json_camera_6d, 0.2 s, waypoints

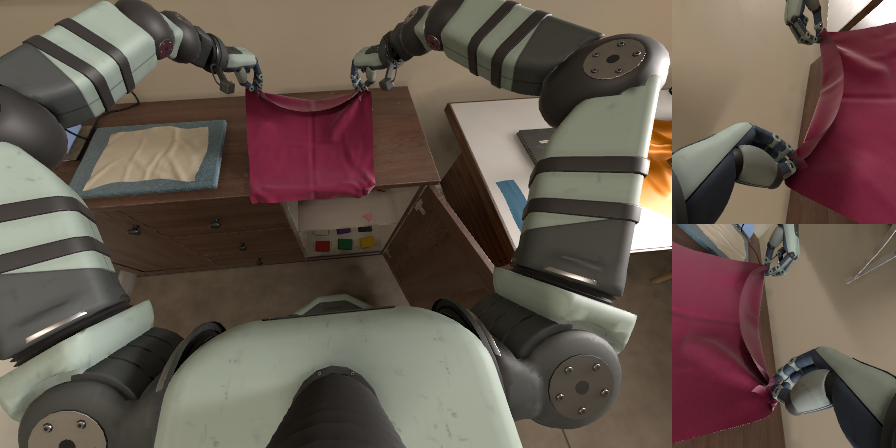R 68 -360 590, -2 23 97, -78 -61 13, 0, tips 13 38 101, 19 48 104, 4 46 103, -9 36 47. L -211 -350 577, -2 22 97, -60 78 -19, 0, tips 15 -38 102, 21 -48 105, 5 -46 104, -8 -36 47. Camera 1327, 0 -42 -91
{"right": {"position": [0.068, -0.360, 0.590], "rotation": [-0.626, 0.757, -0.189, -0.780, -0.613, 0.128], "gripper": 0.000, "thumb": [0.013, 0.038, 0.101], "index": [0.019, 0.048, 0.104], "middle": [0.004, 0.046, 0.103], "ring": [-0.009, 0.036, 0.047]}, "left": {"position": [-0.211, -0.350, 0.577], "rotation": [0.800, 0.589, -0.116, -0.600, 0.777, -0.190], "gripper": 0.000, "thumb": [0.015, -0.038, 0.102], "index": [0.021, -0.048, 0.105], "middle": [0.005, -0.046, 0.104], "ring": [-0.008, -0.036, 0.047]}}

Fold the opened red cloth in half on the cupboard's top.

{"right": {"position": [0.066, -0.374, 0.601], "rotation": [-0.625, 0.762, -0.169, -0.780, -0.616, 0.110], "gripper": 0.000, "thumb": [0.014, 0.047, 0.097], "index": [0.018, 0.042, 0.102], "middle": [0.005, 0.043, 0.102], "ring": [-0.009, 0.036, 0.047]}, "left": {"position": [-0.213, -0.364, 0.586], "rotation": [0.800, 0.592, -0.096, -0.600, 0.783, -0.164], "gripper": 0.000, "thumb": [0.015, -0.050, 0.097], "index": [0.018, -0.040, 0.102], "middle": [0.004, -0.040, 0.101], "ring": [-0.008, -0.036, 0.047]}}
